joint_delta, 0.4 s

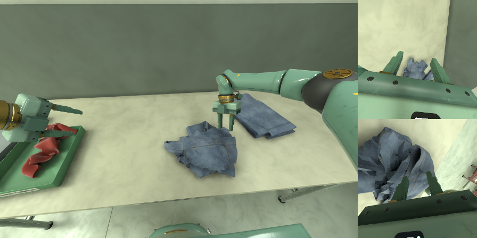R joints 101 30 -117 67 -102 117 45, 487 -265 946, -49 -5 -87, -69 -58 42, 43. L joints 54 89 -41 129 108 -65 -68, 445 315 1087, 52 -37 -77, 62 -45 64, 66. Torso joints 340. Base. Head -6 46. Camera 146 -8 1378, 69 -7 -72, -10 -99 0

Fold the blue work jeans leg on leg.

R491451466404507578532503 B500500500 E500500
